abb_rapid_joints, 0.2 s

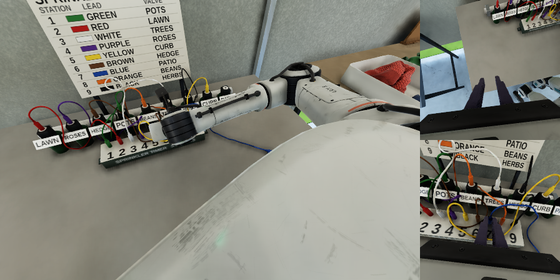R joints 67 46 -87 121 23 -92 96, 532 -232 65, 68 -26 -69, -35 -94 0, 12. L joints 108 80 -79 112 101 -96 8, 428 366 269, 31 -15 -94, -44 -90 0, 32. Torso joints 330. Base. Head -41 50. Camera 128 -51 494, 48 -43 -76, -66 -75 0
T_ROB_R: MoveAbsJ [66.8,46.2,-86.5,121.3,22.9,-92.0,96.2], vmax, fine, tool0;
T_ROB_R: g_MoveTo 11.7;
T_ROB_L: MoveAbsJ [108.0,80.1,-79.1,111.6,101.3,-95.6,8.3], vmax, fine, tool0;
T_ROB_L: g_MoveTo 31.6;
Set_torso [329.6];
Set_base [0.0,0.0,0.0];
Set_head [-41.4,49.9];

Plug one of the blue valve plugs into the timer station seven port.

T_ROB_R: MoveAbsJ [67.2,46.4,-86.0,121.7,24.2,-92.2,95.7], vmax, fine, tool0;
T_ROB_R: g_MoveTo 0.0;
T_ROB_L: MoveAbsJ [108.1,80.1,-79.0,111.7,101.3,-95.7,8.3], vmax, fine, tool0;
Set_base [-0.1,0.0,0.0];
Set_head [-41.3,49.9];
